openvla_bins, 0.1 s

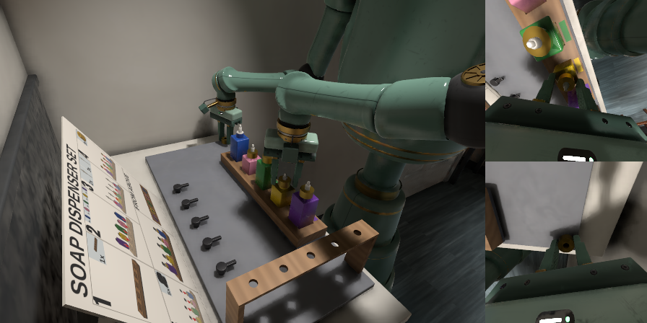R -62 -82 984, -5 84 54, -75 -39 54, 29. L 100 44 649, -5 84 54, 99 12 -10, 40. Base. Camera 493, 4 -84 -54

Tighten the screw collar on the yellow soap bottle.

128 128 128 128 128 128 0 128 128 128 128 128 128 0 128 128 128
